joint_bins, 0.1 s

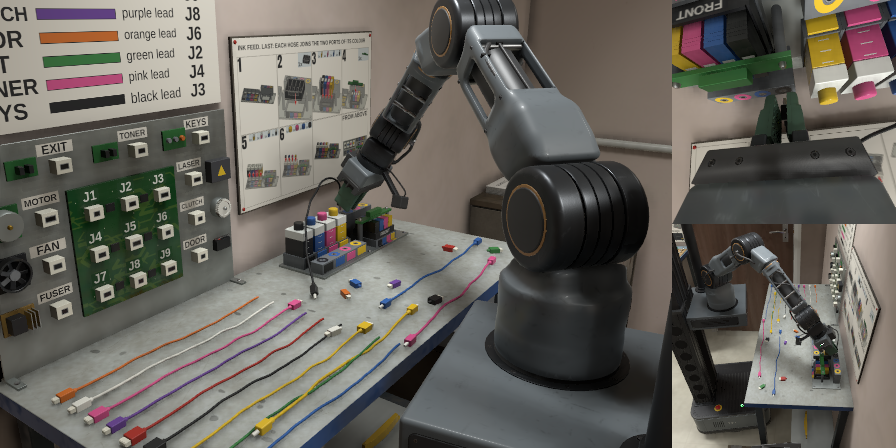R joints 49 48 81 43 31 -72, 523 -423 943, 55 -9 -83, 17 99 0, 11. Torso joints 530. Base. Camera 4 690 1301, 42 -85 -32, -90 -44 0

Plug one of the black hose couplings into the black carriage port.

128 129 128 129 127 127 0 128 128 128 128
